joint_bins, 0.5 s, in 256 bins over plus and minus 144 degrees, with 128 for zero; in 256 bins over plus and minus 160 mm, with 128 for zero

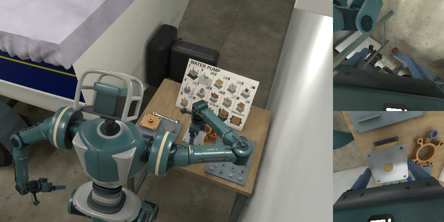R joints 82 72 -85 122 -93 89 -35, 374 -302 934, 0 0 -100, 99 -10 0, 99. L joints 5 56 -119 61 -103 -66 -158, 82 390 557, 61 -46 -64, 18 87 -46, 110. Torso joints 387. Base. Camera -761 -391 2283, 67 15 -72, 27 -96 6

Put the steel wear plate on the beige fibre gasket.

124 128 126 127 124 123 128 222 128 128 128 128 128 128 128 255 128 128 128 128
